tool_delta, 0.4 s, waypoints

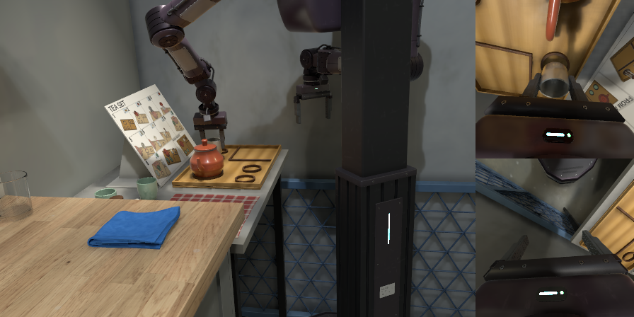R 244 384 1656, 0 100 0, -93 0 -37, 110. L -117 452 1627, 3 97 24, -99 0 11, 54. Base. Camera 515, -2 30 95, 100 7 0

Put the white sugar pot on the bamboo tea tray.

R500500500500500500500 L509499520500500500520 B500500500
